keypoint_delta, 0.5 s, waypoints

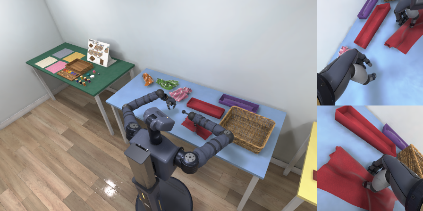R 209 1314 1120, 0 100 0, 67 0 74, 24, tips 17 18 125, 21 57 126, 4 55 126, -13 52 122, -28 50 109. L -9 1228 1253, -8 100 -4, -89 -9 -44, 12, tips 15 -28 125, 15 -66 125, 6 -43 74, -10 -40 66, -22 -39 59. Base. Camera 1336, -7 69 72, 99 10 0

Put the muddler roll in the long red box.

R500480501509500510491500489t500521496i500491497m500493497r501498499l500500500 L497496505499500499499500499t500501500i500500500m500500500r500500499l500500500 B499500500
